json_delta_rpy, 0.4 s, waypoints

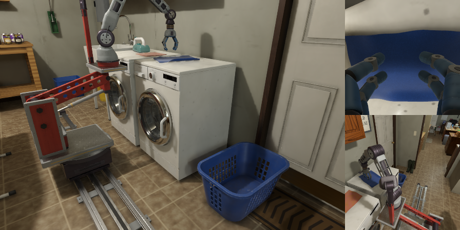R 780 -163 935, 0 0 -100, 95 -31 0, 56, tips 18 -36 146, 18 36 146, -18 36 147, -18 -36 147. Base. Camera -329 -1639 1122, 56 73 -39, 79 -61 0

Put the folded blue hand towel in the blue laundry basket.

{"arm": {"position": {"x": -76.3, "y": -2.9, "z": -26.2}, "rotation": {"roll": 0.2, "pitch": 0.2, "yaw": 2.1}, "thumb": {"thumb_x": 0.0, "thumb_y": -0.2, "thumb_z": 0.0}, "index": {"index_x": 0.0, "index_y": 0.3, "index_z": 0.0}, "middle": {"middle_x": 0.0, "middle_y": 0.1, "middle_z": -0.9}, "ring": {"ring_x": 0.0, "ring_y": -0.2, "ring_z": -0.8}}}
